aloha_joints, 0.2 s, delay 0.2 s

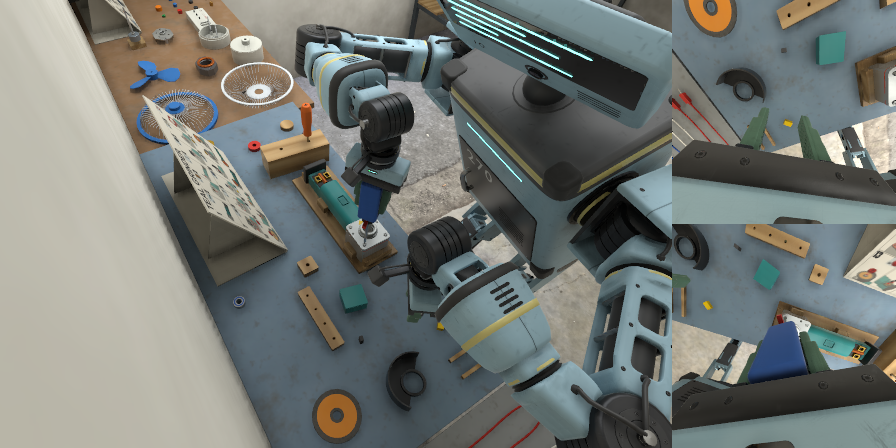R joints 121 25 -79 119 99 -97 55, 379 -52 237, 4 4 -100, 65 -76 0, 43. L joints 112 43 -83 127 -88 95 -124, 384 156 168, 0 0 -100, -47 -88 0, 42. Torso joints 422. Base. Camera 662 385 861, -25 -54 -81, -92 39 3
[1.963, 0.751, -1.451, 2.221, -1.542, 1.661, -2.161, 0.38, 2.111, 0.430, -1.387, 2.079, 1.721, -1.687, 0.956, 0.39, 0.422, 0.000, 0.000, 0.000]

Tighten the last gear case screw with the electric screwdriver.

[1.963, 0.751, -1.451, 2.221, -1.542, 1.660, -2.161, 0.38, 2.109, 0.432, -1.389, 2.082, 1.718, -1.686, 0.957, 0.01, 0.422, 0.000, 0.000, 0.000]
